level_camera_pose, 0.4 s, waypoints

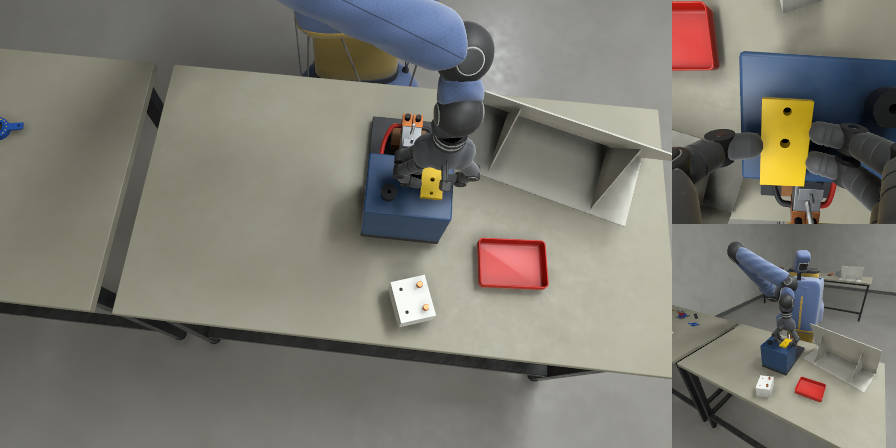R 189 1014 441, 0 100 0, -99 0 12, 40, tips 0 -31 158, 15 31 160, -15 31 160. Base. Camera 1192, -1 95 32, 100 1 0
R547753360500600500401500512040t500500500i500500500m500500500 B500500500

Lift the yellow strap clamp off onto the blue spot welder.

R547754360500600499401500511044t500497500i500503501m500503501
